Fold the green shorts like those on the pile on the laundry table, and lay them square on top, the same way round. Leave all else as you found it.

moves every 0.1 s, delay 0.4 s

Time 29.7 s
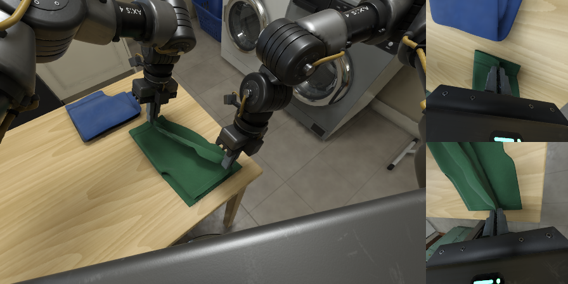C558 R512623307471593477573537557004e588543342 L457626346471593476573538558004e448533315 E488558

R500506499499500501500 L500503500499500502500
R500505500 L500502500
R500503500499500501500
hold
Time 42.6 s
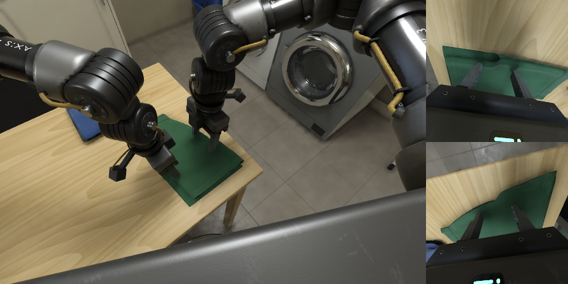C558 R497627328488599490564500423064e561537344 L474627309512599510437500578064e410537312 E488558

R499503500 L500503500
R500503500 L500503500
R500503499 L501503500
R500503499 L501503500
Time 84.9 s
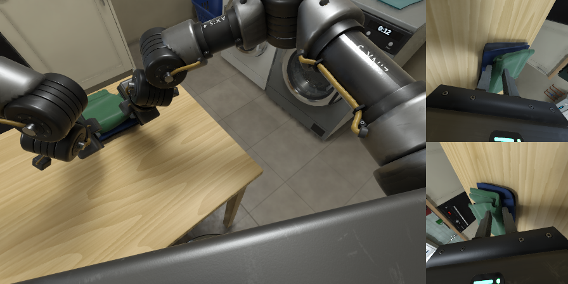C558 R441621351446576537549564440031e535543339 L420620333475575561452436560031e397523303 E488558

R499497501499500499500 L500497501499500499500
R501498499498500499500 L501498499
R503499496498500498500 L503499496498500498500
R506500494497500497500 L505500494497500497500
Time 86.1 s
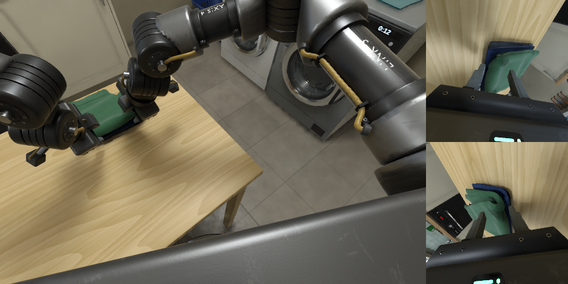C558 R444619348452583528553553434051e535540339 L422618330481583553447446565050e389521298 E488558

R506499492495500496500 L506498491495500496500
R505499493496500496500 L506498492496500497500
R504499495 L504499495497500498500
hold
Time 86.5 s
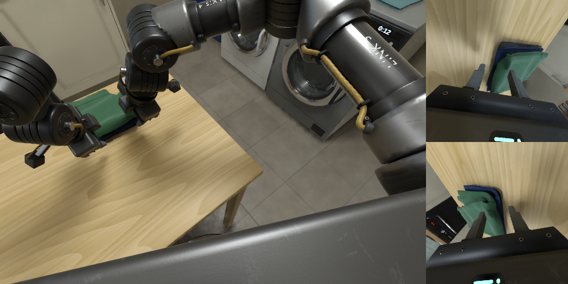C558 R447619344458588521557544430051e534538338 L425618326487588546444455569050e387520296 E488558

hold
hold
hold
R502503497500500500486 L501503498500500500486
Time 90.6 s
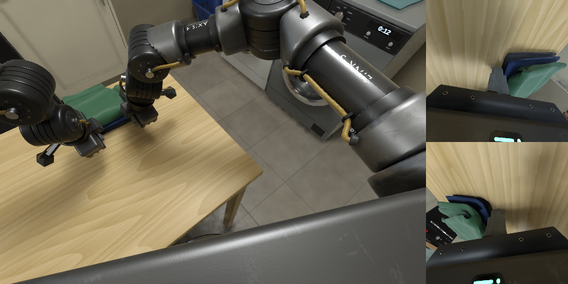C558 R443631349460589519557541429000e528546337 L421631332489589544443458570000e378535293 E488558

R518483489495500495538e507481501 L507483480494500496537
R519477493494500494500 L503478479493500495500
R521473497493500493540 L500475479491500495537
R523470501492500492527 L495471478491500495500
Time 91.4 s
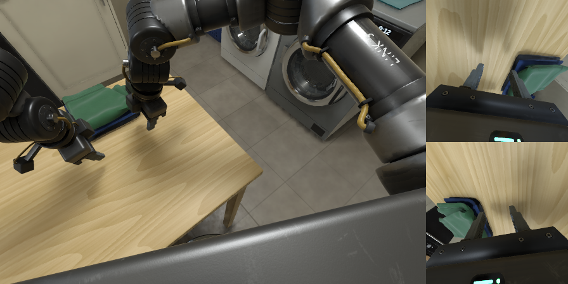C558 R455620342470595509561526425060e534536338 L425619318497595531439474575064e375525288 E488558

R522474511495501493500 L486474481492500496500
R518480510495500494500 L488479484493500497500
R515483509496500495500 L489483487494500497500
R511488507497500496500 L492488491496500498500
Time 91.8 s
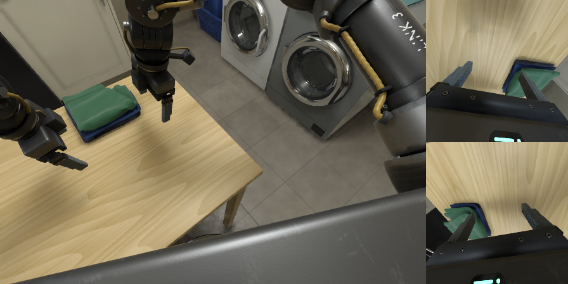C558 R465607345481598500563512423109e537526337 L420606310504598519437487577109e367516275 E488558

R508491505 L494491494497500499500
R505496502 L497495496
hold
hold
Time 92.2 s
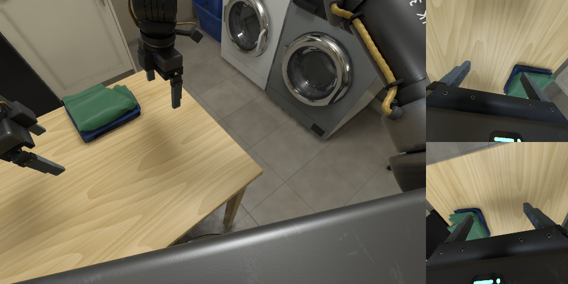C558 R471599349488599494563503422110e538520336 L416598303508599511437497578110e362513264 E488558

hold
hold
hold
hold
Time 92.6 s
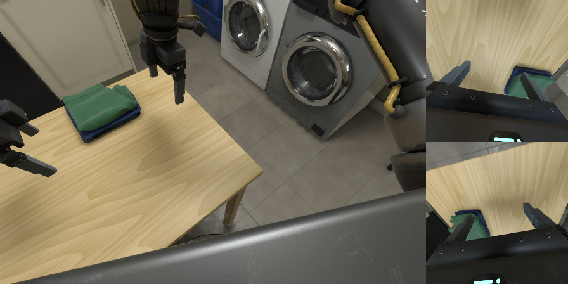C558 R473597350489599493563501423110e539518335 L414597302508599509437498578110e360513261 E488558

hold
hold
hold
hold
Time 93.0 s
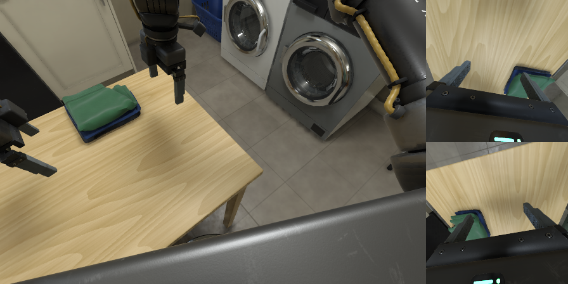C558 R473598350489599493563501423110e539518335 L414597302508599509437498578110e361513261 E488558

hold
hold
hold
hold
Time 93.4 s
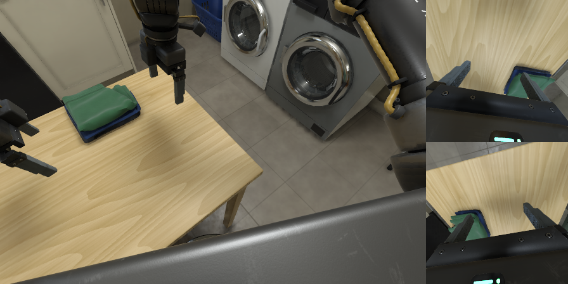C558 R473598350489599493563501423110e539518335 L414597302508599509437498578110e361513261 E488558

done
